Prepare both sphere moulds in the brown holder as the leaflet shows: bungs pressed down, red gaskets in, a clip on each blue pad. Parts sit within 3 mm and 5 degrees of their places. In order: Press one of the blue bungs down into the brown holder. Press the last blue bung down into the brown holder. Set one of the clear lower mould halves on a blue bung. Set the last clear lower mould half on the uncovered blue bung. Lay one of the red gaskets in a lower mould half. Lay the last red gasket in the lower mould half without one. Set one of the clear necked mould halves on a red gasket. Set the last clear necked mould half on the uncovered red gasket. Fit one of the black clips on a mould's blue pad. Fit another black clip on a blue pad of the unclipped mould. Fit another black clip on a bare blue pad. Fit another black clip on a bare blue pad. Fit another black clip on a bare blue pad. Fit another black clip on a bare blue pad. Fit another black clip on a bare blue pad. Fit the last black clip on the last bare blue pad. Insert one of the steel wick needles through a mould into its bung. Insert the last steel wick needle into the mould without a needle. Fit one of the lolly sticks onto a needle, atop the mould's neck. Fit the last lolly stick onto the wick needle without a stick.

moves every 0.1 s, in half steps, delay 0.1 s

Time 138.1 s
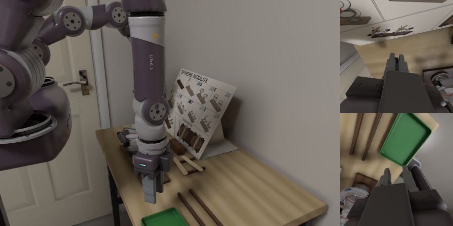C521 R490601372500600500460500408032e481475371 L488606505500600501501501400011e452492484

L520476392498512501500
L520478392498510501500
L520478392498510501500
L520474392498512501500
L521476394498512501500
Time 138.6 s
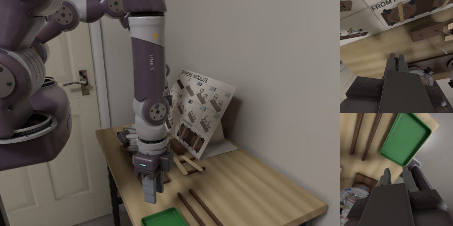C521 R490601372500600500460500408032e480475371 L494600477500600501491501400011e456485466

L520476392498512501500
L520476392497510499500e510486435
L520476392497510499500e508488436
R498498501 L521478394498512501500e503494436
L521476394498512501500e500500437
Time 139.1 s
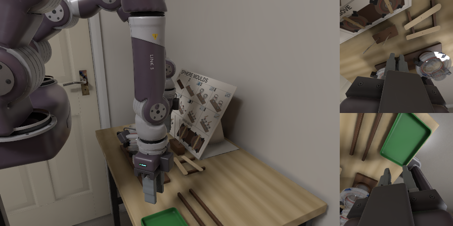C521 R490601372500600500460500408032e481475371 L498594451500600501482501402011e457481451

L522474393497510499500e498500438
L522476391499510498500e499504440
L519482390499512498500e501510439
L517492395498514501500e504520442
L513530423498514501500e515542457
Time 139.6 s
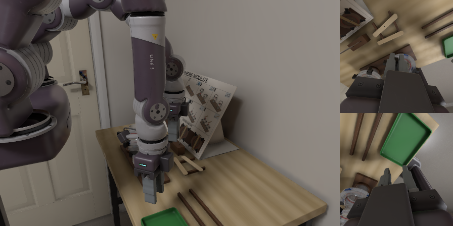C521 R490601372500600500460500408032e481475371 L505589420500600501470501404011e457483431

L507566456497512499500e523560471
L503568481497508499500e520554485
L500552496e515540494
L498528501499502498500e507522497
Le502506499
